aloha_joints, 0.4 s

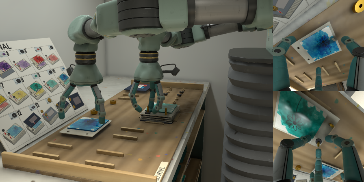R joints 76 5 -83 92 -144 118 135, 454 56 53, 0 0 -100, -1 100 0, 43, tips 0 -31 146, 25 14 146, -25 14 146. L joints 88 26 -99 70 -119 97 -75, 605 188 58, 0 2 -100, 0 -100 -2, 130, tips 0 73 147, 63 -36 147, -63 -36 147. Torso joints 335. Base. Camera 201 937 325, 31 -92 -23, -95 -32 0
[1.540, 0.454, -1.730, 1.219, -2.071, 1.690, -1.314, 0.92, 0.000, 0.073, 0.147, 0.063, -0.036, 0.147, -0.063, -0.036, 0.147, 1.322, 0.087, -1.455, 1.598, -2.513, 2.053, 2.360, 0.30, 0.000, -0.031, 0.146, 0.025, 0.014, 0.146, -0.025, 0.014, 0.146, 0.335, 0.000, 0.000, 0.000]

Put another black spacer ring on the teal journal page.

[1.540, 0.453, -1.730, 1.220, -2.071, 1.691, -1.313, 0.91, 0.000, 0.073, 0.147, 0.063, -0.037, 0.147, -0.063, -0.036, 0.147, 1.373, 0.233, -1.425, 1.772, -2.466, 2.106, 2.358, 0.30, 0.000, -0.030, 0.146, 0.024, 0.014, 0.146, -0.025, 0.014, 0.146, 0.335, 0.000, 0.000, 0.000]
